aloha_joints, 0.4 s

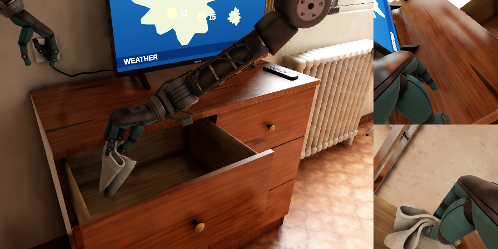R joints 6 31 -93 87 -55 25 49, -11 59 874, -20 51 -84, -33 77 54, 0, tips 18 34 125, 16 54 126, 6 44 63, -10 43 56. L joints 18 90 -75 135 46 -27 -3, 223 280 1033, -9 15 -98, -45 87 18, 28, tips 15 -17 125, 15 -77 126, 6 -43 74, -10 -40 66. Torso joints 623. Base. Camera -633 -86 1278, 88 -5 -48, -6 -100 0
[0.313, 1.571, -1.304, 2.348, 0.795, -0.466, -0.060, 0.29, 0.015, -0.017, 0.125, 0.015, -0.077, 0.126, 0.006, -0.043, 0.074, -0.010, -0.040, 0.066, 0.110, 0.538, -1.627, 1.514, -0.967, 0.428, 0.862, 0.00, 0.018, 0.034, 0.125, 0.016, 0.054, 0.126, 0.006, 0.044, 0.063, -0.010, 0.043, 0.056, 0.623, 0.000, 0.000, 0.000]

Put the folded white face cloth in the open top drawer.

[0.313, 1.571, -1.304, 2.348, 0.797, -0.464, -0.062, 0.29, 0.015, -0.017, 0.125, 0.015, -0.077, 0.126, 0.006, -0.043, 0.075, -0.010, -0.040, 0.066, 0.117, 0.505, -1.629, 1.454, -0.965, 0.461, 0.852, 0.00, 0.017, 0.059, 0.115, 0.021, 0.028, 0.114, 0.006, 0.044, 0.063, -0.010, 0.043, 0.057, 0.623, 0.000, 0.000, 0.000]
